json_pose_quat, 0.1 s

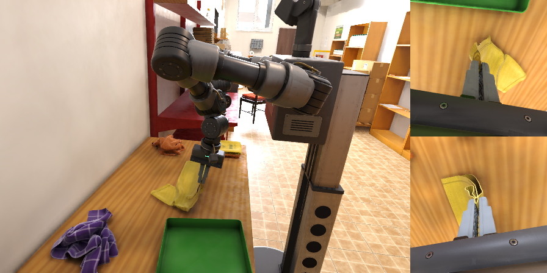R 373 -183 954, 18 0 -98, -98 -3 -18, 4. L 362 220 953, 18 1 -98, 98 2 18, 3. Base. Camera 254 981 1414, 13 -93 -36, -99 -15 4
{"right": {"position": [0.373, -0.183, 0.954], "rotation": [0.062, -0.714, 0.695, -0.063], "gripper": 0.004}, "left": {"position": [0.362, 0.220, 0.953], "rotation": [0.062, 0.696, 0.713, 0.064], "gripper": 0.003}, "base": [0.000, 0.000, 0.000]}

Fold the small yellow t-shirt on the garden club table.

{"right": {"position": [0.368, -0.183, 0.950], "rotation": [0.021, -0.716, 0.698, -0.017], "gripper": 0.001}, "left": {"position": [0.357, 0.220, 0.949], "rotation": [0.019, 0.698, 0.715, 0.020], "gripper": 0.000}}
